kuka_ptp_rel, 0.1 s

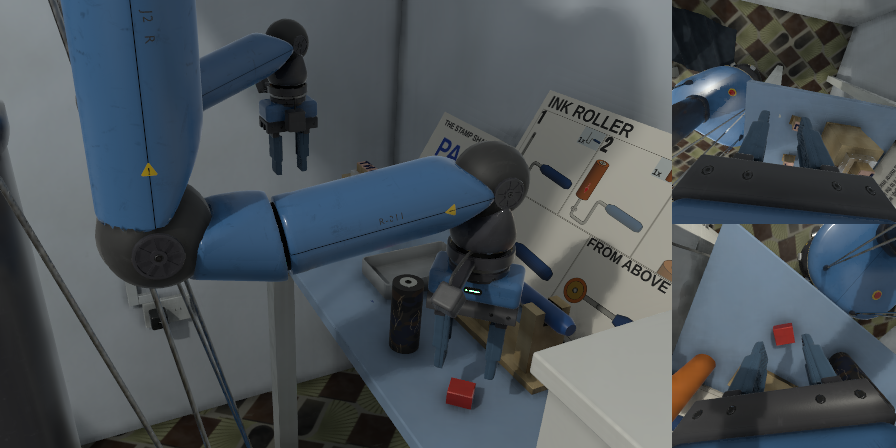R joints 7 -10 108 0 -99 -53, 373 -249 63, 0 0 -100, -72 69 0, 46. L joints 20 -9 113 0 -104 -110, 361 318 93, 0 0 -100, 100 0 0, 38. Torso joints 725. Base. Camera 8 -707 526, 36 81 -46, 92 -40 1

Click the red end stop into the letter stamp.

R: PTP_REL {A1 0.01, A2 -0.05, A3 -0.49, A4 0.00, A5 0.55, A6 -0.01}
L: PTP_REL {A1 0.01, A2 -0.04, A3 0.06, A4 0.00, A5 -0.01, A6 -0.01}
